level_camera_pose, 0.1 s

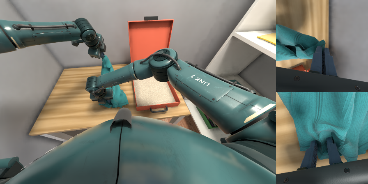R -201 507 311, -4 98 21, 99 2 13, 22. L -221 315 526, -7 83 56, 16 -54 82, 3. Base. Camera 535, 0 80 60, 100 0 0
R450627328496598521599502513022 L445579382493583556516446582003 B500500500

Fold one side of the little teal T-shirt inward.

R450626327496598521599502513015 L445579382493583556516446582000
